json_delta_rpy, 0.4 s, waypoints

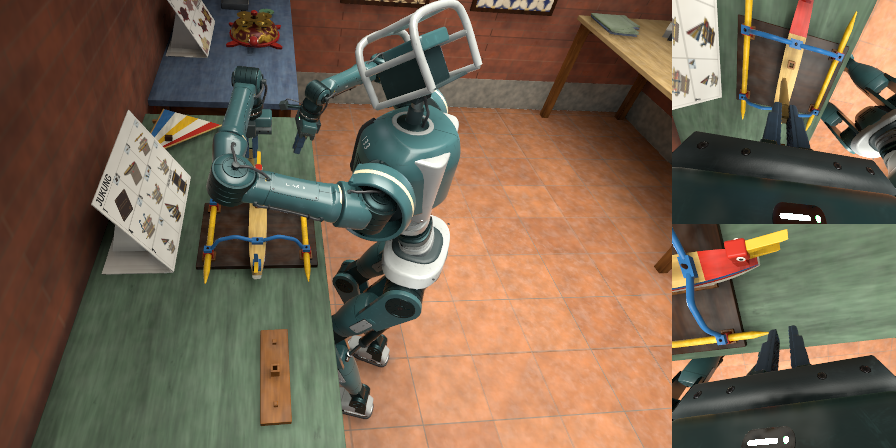R 401 -186 153, 23 14 -96, 51 -86 0, 15. L 422 88 306, 0 0 -100, -90 -44 0, 9. Base. Camera -71 985 1062, 18 -69 -70, -94 -34 9

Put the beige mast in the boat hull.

{"right": {"position": {"x": -0.1, "y": 0.1, "z": 0.2}}, "left": {"position": {"x": 4.0, "y": -34.5, "z": -12.6}, "rotation": {"roll": -0.2, "pitch": -0.2, "yaw": 0.0}, "grip": 0.00}}
